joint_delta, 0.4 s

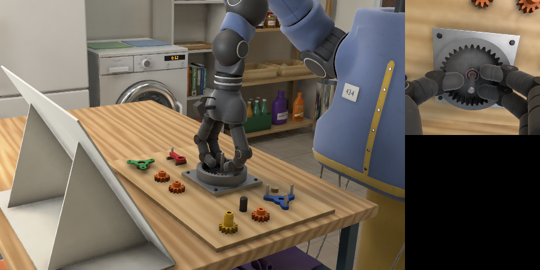R joints 138 12 -128 118 -45 27 -81, 636 39 40, 5 4 -100, 8 -100 -3, 19, tips 0 -23 159, 15 19 160, -15 18 160. Torso joints 480. Camera 1212 891 450, -50 -81 -31, -86 51 3

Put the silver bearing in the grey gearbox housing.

R502501502499499504499502t500501499i500501500m500505501
